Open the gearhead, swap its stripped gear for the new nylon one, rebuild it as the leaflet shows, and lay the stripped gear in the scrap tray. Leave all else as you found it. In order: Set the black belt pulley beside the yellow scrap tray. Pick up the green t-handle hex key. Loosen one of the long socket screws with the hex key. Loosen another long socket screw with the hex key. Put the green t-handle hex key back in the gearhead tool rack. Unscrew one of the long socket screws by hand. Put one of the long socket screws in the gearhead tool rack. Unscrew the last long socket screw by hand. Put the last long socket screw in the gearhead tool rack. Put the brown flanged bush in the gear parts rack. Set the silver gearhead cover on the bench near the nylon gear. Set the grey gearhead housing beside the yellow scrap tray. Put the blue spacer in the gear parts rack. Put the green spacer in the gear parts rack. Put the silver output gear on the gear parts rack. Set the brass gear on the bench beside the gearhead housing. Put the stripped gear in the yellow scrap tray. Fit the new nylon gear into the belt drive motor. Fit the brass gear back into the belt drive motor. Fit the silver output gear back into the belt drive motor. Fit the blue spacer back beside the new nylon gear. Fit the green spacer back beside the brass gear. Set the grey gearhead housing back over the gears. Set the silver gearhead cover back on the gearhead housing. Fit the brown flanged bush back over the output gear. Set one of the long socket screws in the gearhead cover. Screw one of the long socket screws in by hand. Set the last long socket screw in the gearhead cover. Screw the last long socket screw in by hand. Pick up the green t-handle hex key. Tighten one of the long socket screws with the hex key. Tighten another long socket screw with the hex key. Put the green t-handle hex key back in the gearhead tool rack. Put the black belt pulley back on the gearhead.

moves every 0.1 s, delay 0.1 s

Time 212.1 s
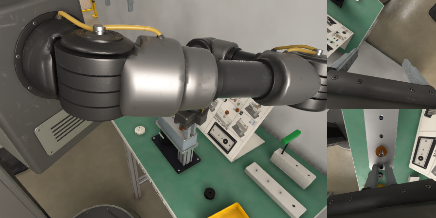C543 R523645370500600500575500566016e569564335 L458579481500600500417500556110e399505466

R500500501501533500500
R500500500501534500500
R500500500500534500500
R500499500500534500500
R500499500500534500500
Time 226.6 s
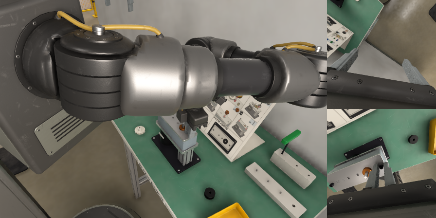C543 R523644370501600500538500407010e569563336 L458579481500600500417500556110e399505466

R500500500500500500497
hold
hold
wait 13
R500500500500495500500
R500500500500480500500
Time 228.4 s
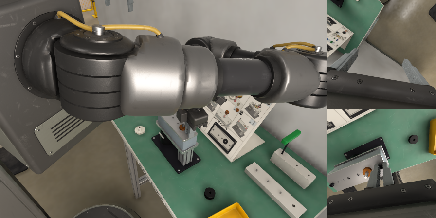C543 R523644370501600500538500407009e569563336 L458579481500600500417500556110e399505466

R500500500500466500500
R500500500500458500500
R500500500500456500500
R500500500500457500500
R500500500500457500500
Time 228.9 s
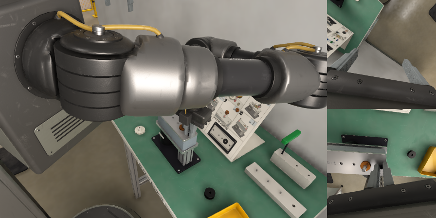C543 R523644370501600500580500440009e569563336 L458579481500600500417500556110e399505466

R500500500500457500500
R500500500500457500500
R500500500500457500500
R500500500500456500500
R500500500500456500500
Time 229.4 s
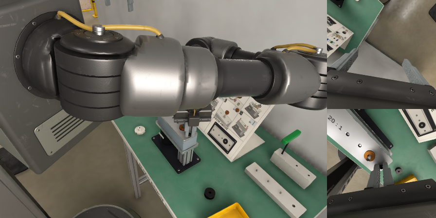C543 R523644370500600501599500510009e569563335 L458579481500600500417500556110e399505466

R500500500500456500500
R500500500500457500500
R500500500500457500500
R500500500500457500500
R500500500500457500500
